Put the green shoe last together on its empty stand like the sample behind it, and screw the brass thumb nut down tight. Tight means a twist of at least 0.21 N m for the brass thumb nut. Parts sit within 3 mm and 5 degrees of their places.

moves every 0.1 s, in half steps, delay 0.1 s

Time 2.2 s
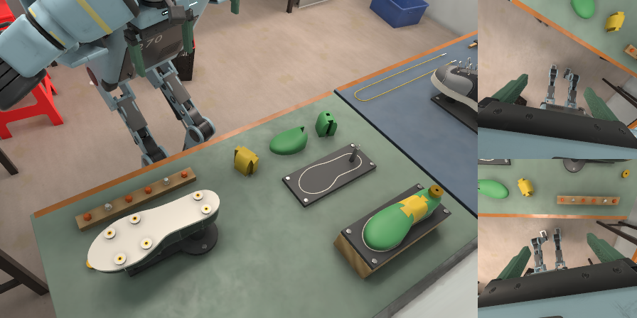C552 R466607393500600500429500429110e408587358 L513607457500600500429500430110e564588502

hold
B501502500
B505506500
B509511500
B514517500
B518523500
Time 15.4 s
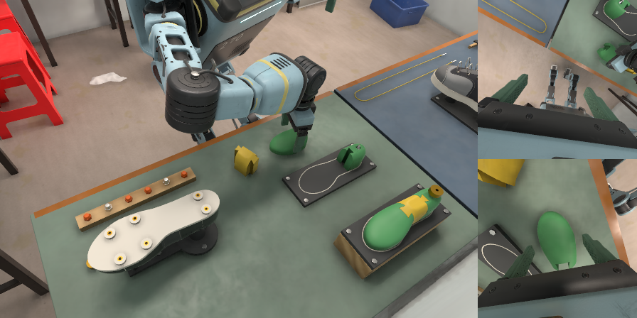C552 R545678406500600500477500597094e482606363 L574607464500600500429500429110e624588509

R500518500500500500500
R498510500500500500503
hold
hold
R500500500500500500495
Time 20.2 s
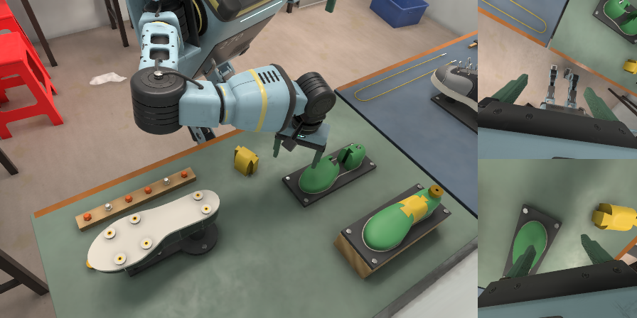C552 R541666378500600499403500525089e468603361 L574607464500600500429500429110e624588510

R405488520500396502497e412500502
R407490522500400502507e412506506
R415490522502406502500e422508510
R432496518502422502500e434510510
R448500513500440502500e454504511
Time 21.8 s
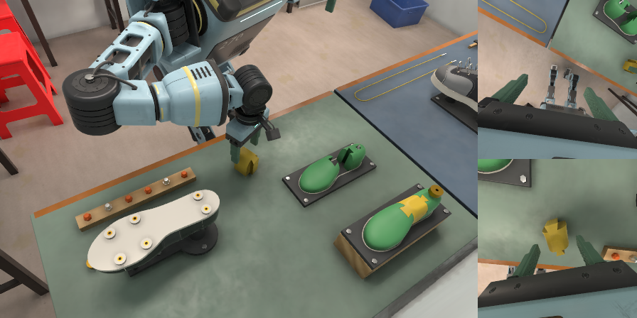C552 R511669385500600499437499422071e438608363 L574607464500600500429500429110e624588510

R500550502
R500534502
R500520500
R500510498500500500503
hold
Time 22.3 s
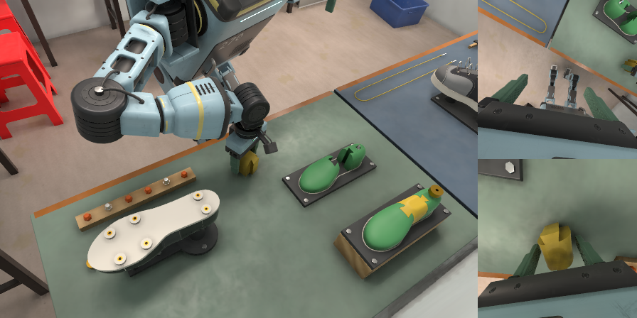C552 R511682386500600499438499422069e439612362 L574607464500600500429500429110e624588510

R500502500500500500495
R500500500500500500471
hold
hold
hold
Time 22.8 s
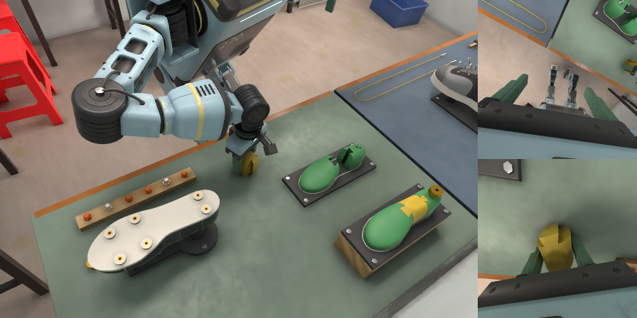C552 R511682386499600499438499422051e439613362 L574607464500600500429500429110e624588510

hold
hold
R504484502500504500500
R512470502500510500500
R534468501500528500500e534480493
R556472499500550500500e556478489
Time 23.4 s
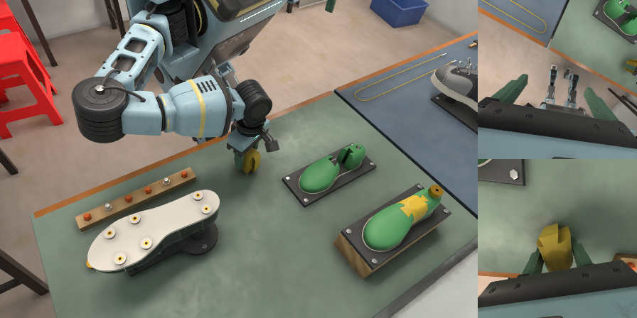C552 R513678386499600499433499426048e440612362 L574606464500600500429500429110e624588510

R578472498500570500500e580480490
R594468496500582498500e588484492
R600468497500588498500e594480498
R600468497500588500500
R602466497498588500500
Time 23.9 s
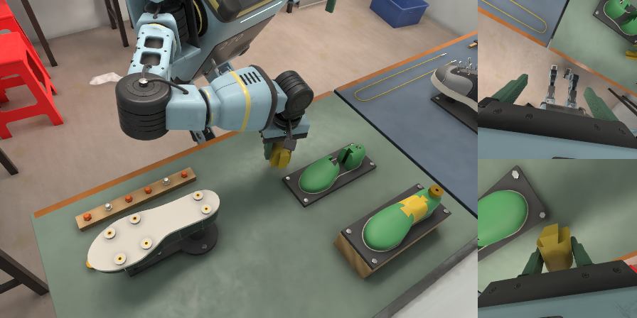C552 R536670385499600500401499486048e461607360 L574606464500600500429500429110e624588509

R602470501498590500500
R602468499498590498500
R600468499500588498500e587482526
R594470496500582498500e581478532
R584474496498574498500
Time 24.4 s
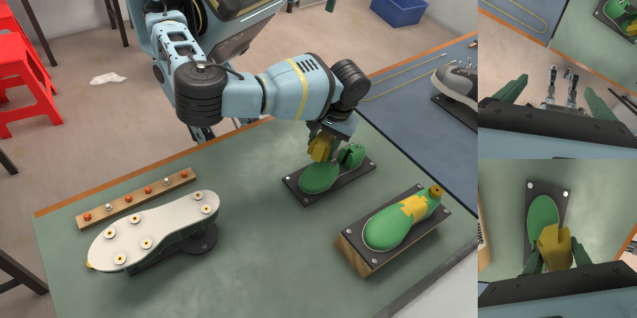C552 R563662384499600501422499563048e486602365 L574606464500600500429500429110e624588510

R564482496498558498500
R546492497498542498500
R526508499500524500500
R510520500500510500500
R502516500
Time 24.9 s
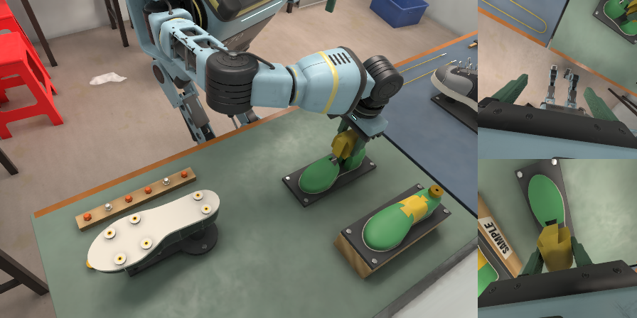C552 R576660384499600500453500588048e500600372 L574606464500600500429500429110e624588510

R500508498
R500504500500500500500
R498506500
hold
hold
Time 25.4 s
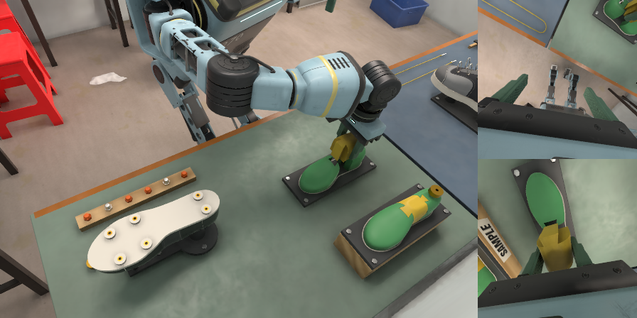C552 R577663384500600500455500589048e500602372 L574607464500600500429500429110e624588510

hold
R498500500
R498504498500498500500
R498508498
R500508500
R500510500
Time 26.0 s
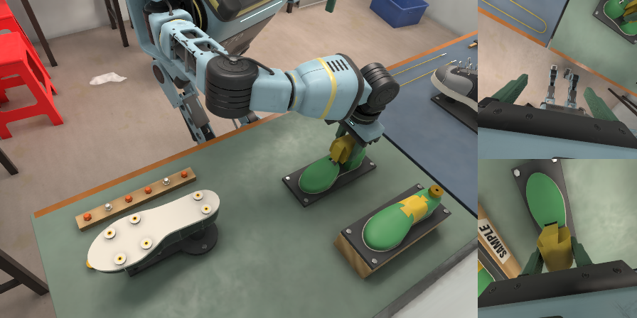C552 R576664383500600500454500589048e500602371 L574607464500600500429500429110e624588510

R500512500
R498512500
R500510502
R500506500
R500502500
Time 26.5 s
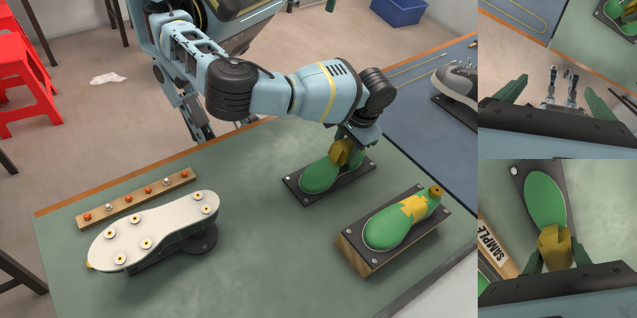C552 R576667383500600500454500589048e500604371 L574607464500600500429500429110e624588510

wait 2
R500510500
R500522500
R500532500
R500534500
R500534502
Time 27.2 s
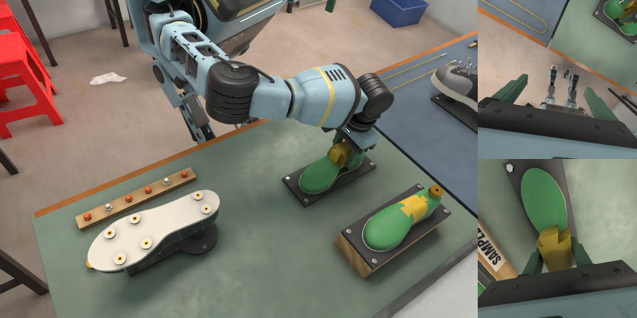C552 R576671383500600500454500589048e501606371 L574607464500600500429500429110e624588510

R500530502
R500522502
R500514502
R500508502
R500506502500500500520
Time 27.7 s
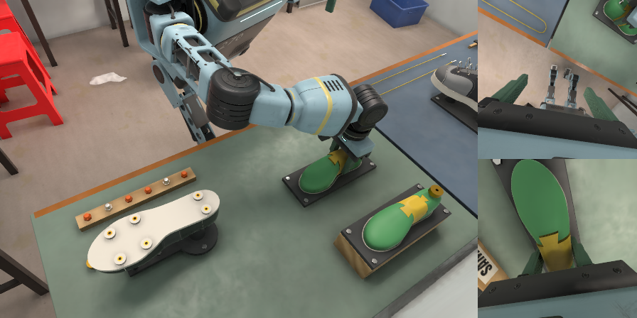C552 R576678384499600500454500589048e501610371 L574607464500600500429500429110e624588510

hold
hold
hold
R500500498
hold
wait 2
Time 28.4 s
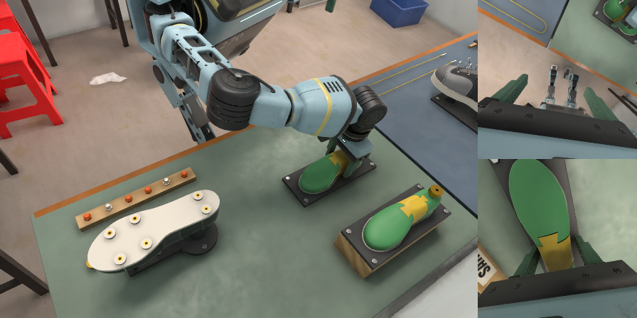C552 R576679384500600500454500589068e501611371 L574607464500600500429500429110e624588510

R500476500
R502450500
R502418500e496454502
R500400500e496444504
R496388496
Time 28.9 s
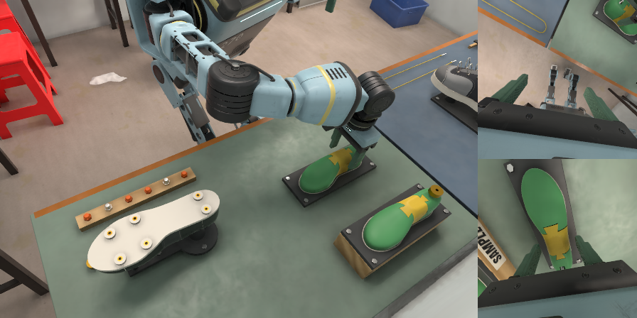C552 R576666384500600500454500589068e501605371 L574607464500600500429500429110e624588510

R486392492500502500500
R462404481502504498500
R437420472502506496500
R413452462504508494500
R399480455504508492500
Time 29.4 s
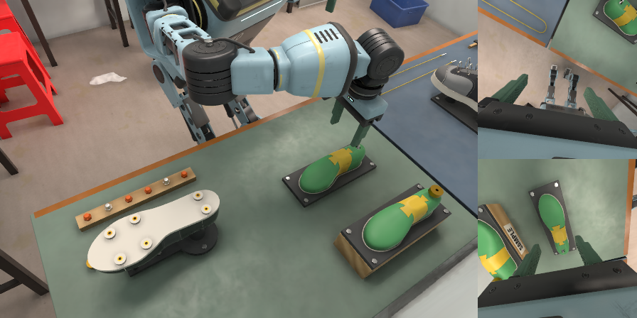C552 R569643380502600501456500590068e491593369 L574607464500600500429500429110e624588510

R395496453504510492500e381504471
R397498453504510492503
R397500451504510492500
R395500449504508492495
R395502449504508494500
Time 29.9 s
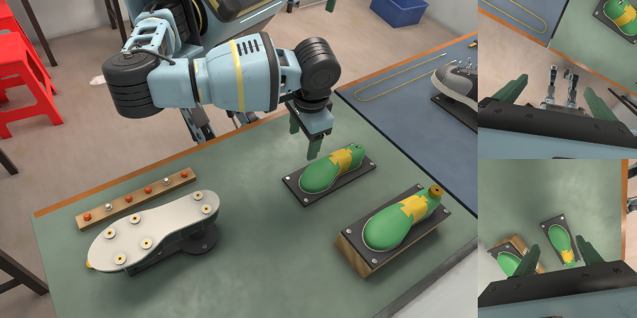C552 R539640366511599504465500594071e459595362 L574606464500600500429500429110e624588509

R399500449504510494500
R399500451502510492500e393524521
R395502453502510492500e395524529
R395502455502510492500e401526535
R395504455502508492503
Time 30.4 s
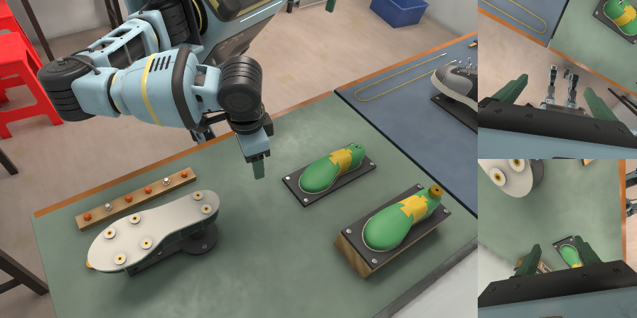C552 R511640353519598505473500596066e429602366 L574607464500600500429500429110e624588510

R397504455502508492500
R399504453502510492500
R401500451502510492496
R401498449502510492495
R399498449502510492500
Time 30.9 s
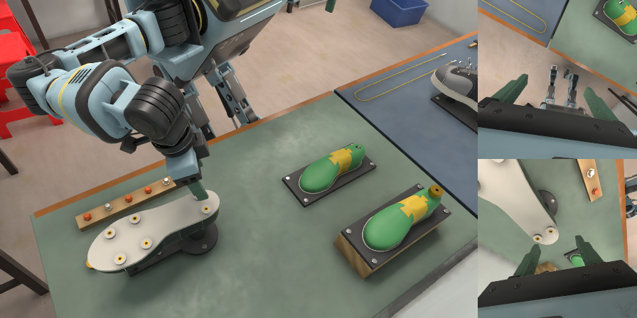C552 R484640341528596505482500598069e408610378 L574607464500600500429500429110e624588510

R397498451500508492505
R395500451500508494500
R395502449500510492500e475518525 Le500500500
R399502451500510492500e484516518
R401502451500510492500e490510512
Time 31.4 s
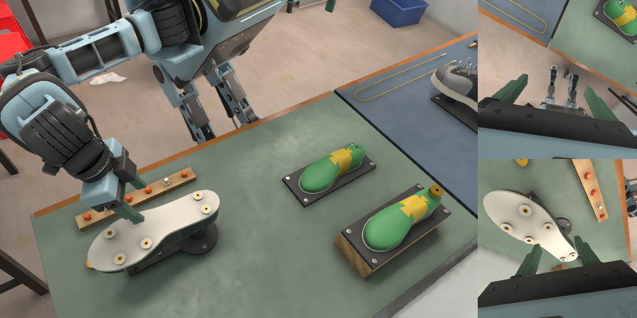C552 R456640327536593504490500599064e398615387 L574607464500600500429500429110e624588510

R399504451500510492500e496504504
R401510451500510492500
R415532460500508494503
R435554470500506496500
R462566485500504498495
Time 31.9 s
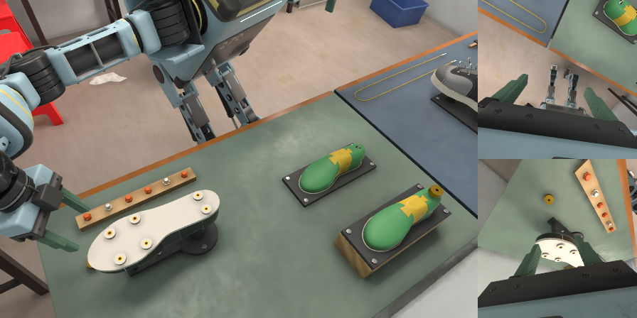C552 R433643316542591502497499600067e397616389 L574606464500600500429500429110e624588510

R484568494
R496570500
R498568500
R498554500
R498538498
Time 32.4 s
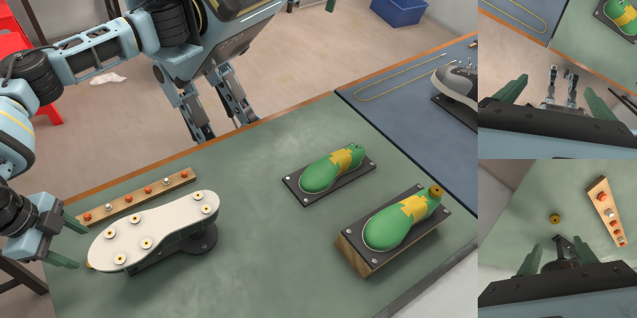C552 R427663314543590501499499600062e395618391 L574607464500600500429500429110e624588510

R498524500e500506502
R500510500e500506500
Re500506500
hold
R500500500
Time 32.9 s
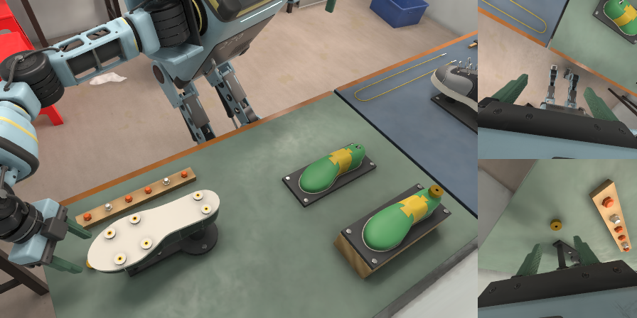C552 R427667314543590501499499600062e395619391 L574607464500600500429500429110e624588510

hold
R502504500500500500490
R504518504
R508534506500500500488
R506550506
R502558504
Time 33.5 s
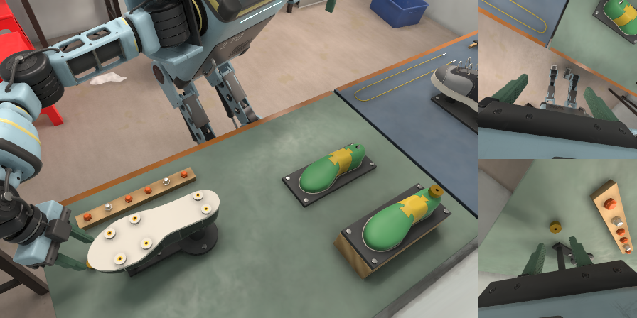C552 R428670315543590501499499600048e394619391 L574607464500600500429500429110e624588509

R500550502
R502534500
R502518498
R500510500500500500503
R498504500
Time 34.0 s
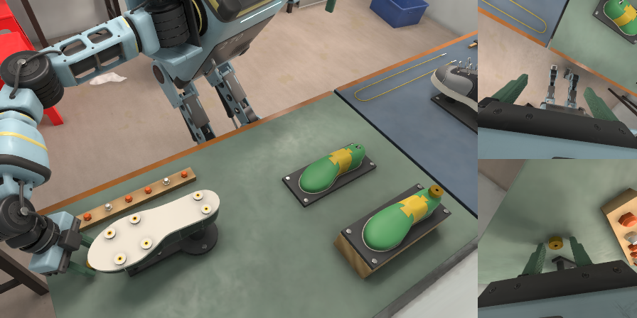C552 R429682315543590501499499600048e395619391 L574607464500600500429500429110e624588509

R498502500500500500495
R500500500
R500500500500500500460
R500500500500500500460
R500500500500500500469
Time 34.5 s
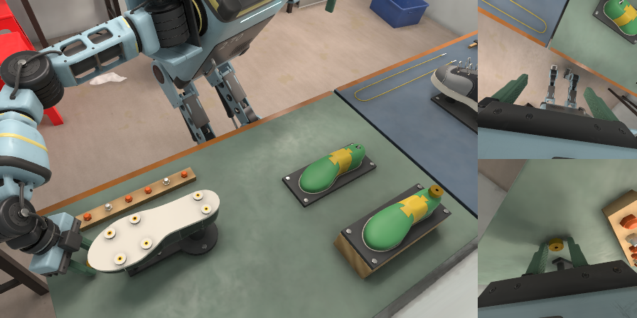C552 R428683315543590501499499600039e395619391 L574607464500600500429500429110e624588510

hold
hold
hold
R500478500
R498450500
R498418500e496504506
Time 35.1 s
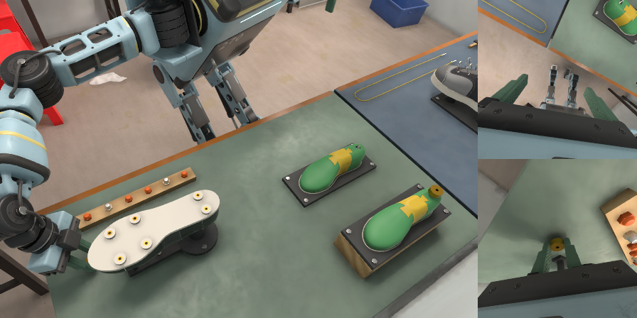C552 R428679315543590501499499600026e395619391 L574607464500600500429500429110e624588510

R500396498
R500384498
R500386502
R506388504500498500500
R520396509500494500500
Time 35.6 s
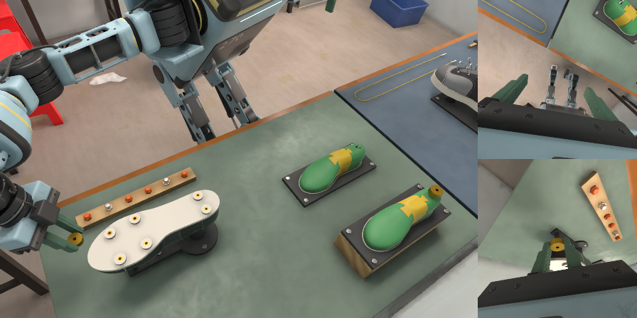C552 R428651315543590501499500600026e395618391 L574607464500600500429500429110e624588510

R549428521500484500500
R579464534500476500500
R597490547500472500500e506502494
R603500553502468500500e508502492
R603502553502468500500e512496488
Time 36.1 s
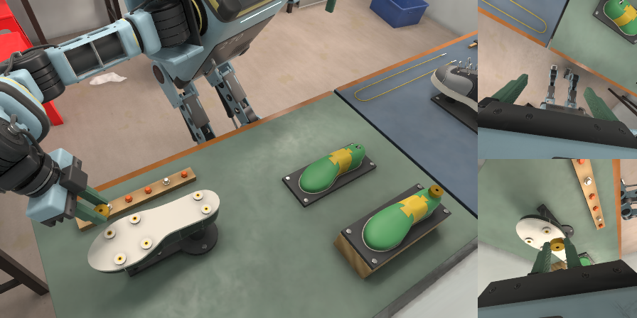C552 R445639324542590508481500598026e397615388 L574607464500600500429500429110e624588510

R605500551500468498500e518490482
R605500551500468498500e521488477
R603500551502468500500e529486471
R605500551502468500500
R605502551500468498500
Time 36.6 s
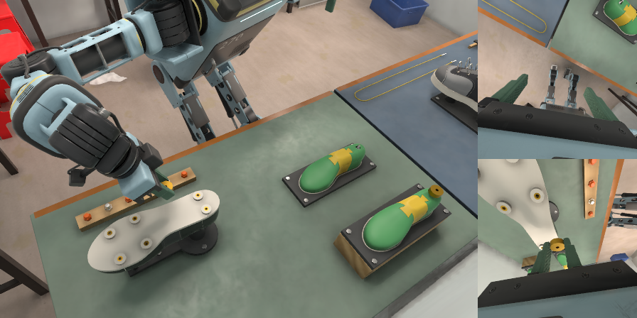C552 R473639338537591521453499588026e402613382 L574606464500600500429500429110e624588510

R605504549500468498500
R605504547500470500500e559478462
R605504547500470500500e567474460
R603506547500468498500e569476462
R603508547500468498500e579478462
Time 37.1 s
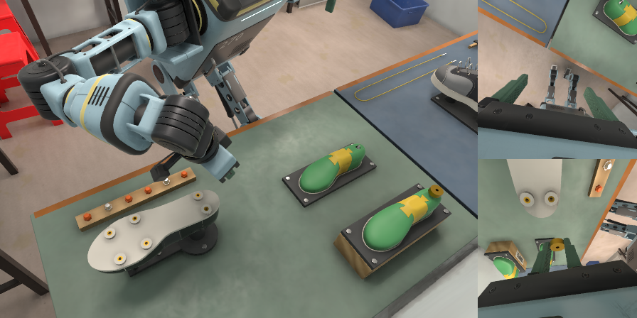C552 R501640351530591530429499571026e417607372 L574607464500600500429500429110e624588510

R603506545500470500500e587480464
R603506547500470500500e593482468
R601506547500470498500e595484474
R599510547500470498500e599484481
R599514549500470500500
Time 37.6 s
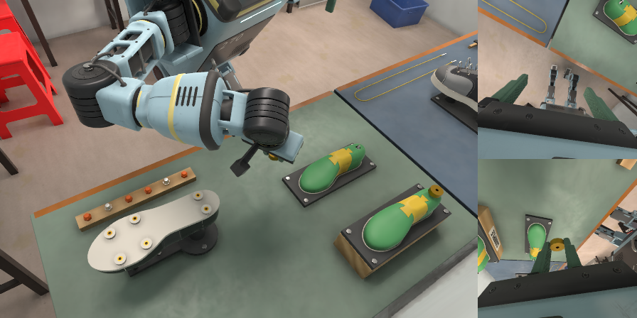C552 R529642363520590538412500548026e441602363 L574606464500600500429500429110e624588509

R599516551500470500500
R601514553500468500500
R603514549500468498500
R603514545500470498500
R599516543500470500500e623500529
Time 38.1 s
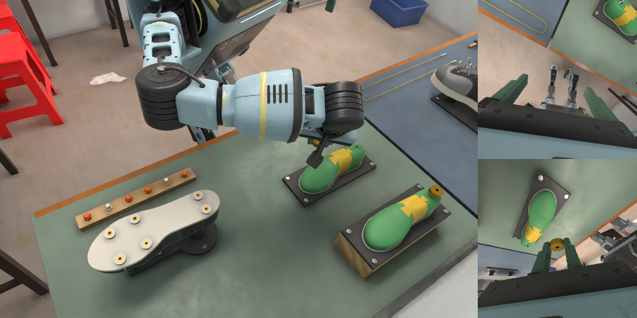C552 R553645375509590542403499523026e471601362 L574606464500600500429500429110e624588509

R599516545500470500500
R601514545500470498500
R599520543500470498500
R581532536498476500500
R557548527498484500500
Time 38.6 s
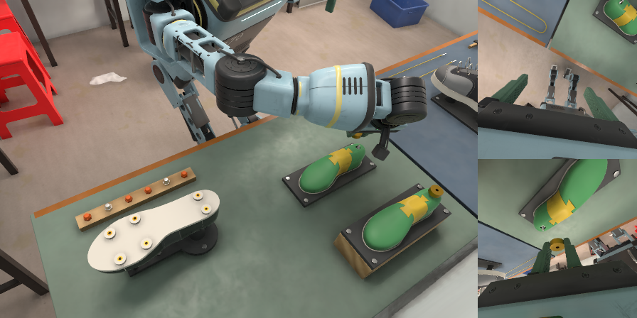C552 R582650388496590544400499492026e505604374 L574607464500600500429500429110e624588510

R530548513500492498500
R510540502500496498500
R502524498
R500512500
R500504498
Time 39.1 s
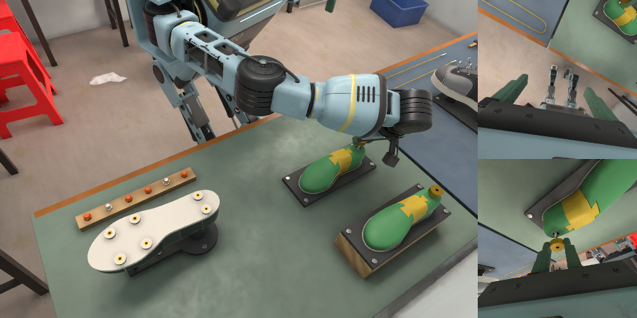C552 R588660391494590543401500486026e515610381 L574607464500600500429500429110e624588510

hold
hold
R500500500
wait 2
R500502498
R500504498
R500506498
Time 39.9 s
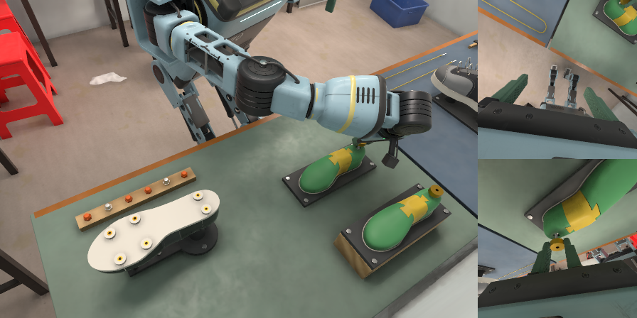C552 R588661390494590543401500486026e515610381 L574607464500600500429500429110e624588510

R498508498
R498508500
R498508500
R500508500
R500508500
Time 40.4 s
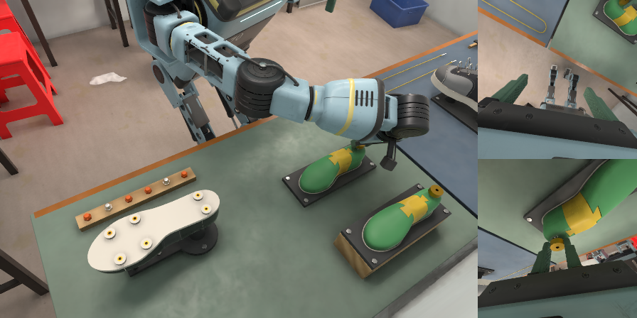C552 R587663390494590543401500486026e515611381 L574607464500600500429500429110e624588510

hold
hold
R498504500500500502514
R498504500500500502513
R500502500
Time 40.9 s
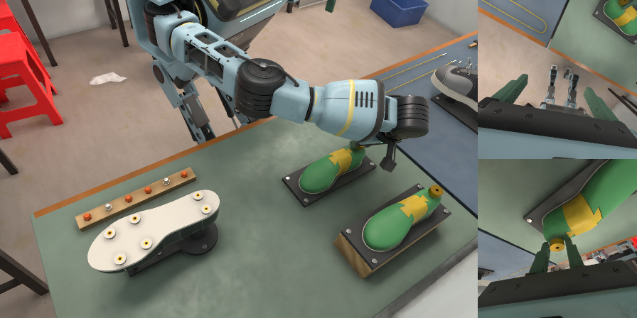C552 R587664390493590543401499486038e515612381 L574607464500600500429500429110e624588510

hold
R500500500494500498500
R500500500486500498500
R500500498476500497500
R500502498466500495500
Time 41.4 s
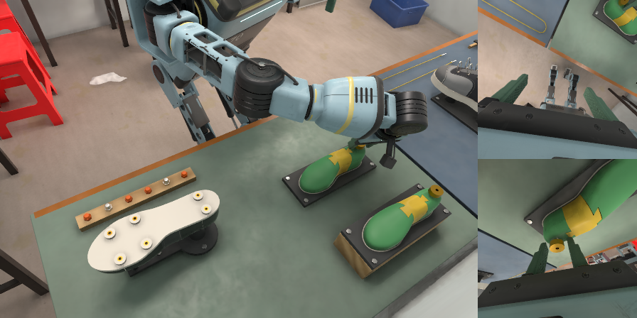C552 R587664390494592539401500486038e514611380 L574607464500600500429500429110e624588510

R500500498460500493500e482454492
R498500498458500495500
R500498498464500495500
R500500500476500495500
R500498498486500498462
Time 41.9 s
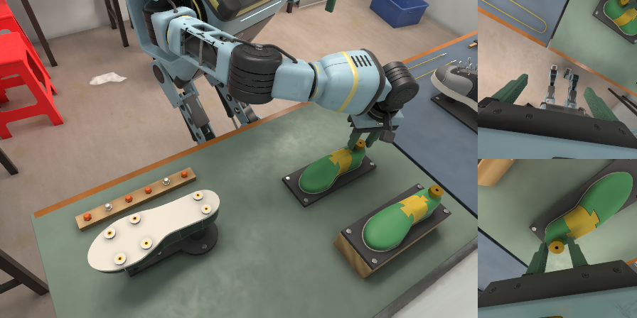C552 R587664390499600506401499486038e511601379 L574606464500600500429500429110e624588510

hold
hold
hold
hold
hold
hold
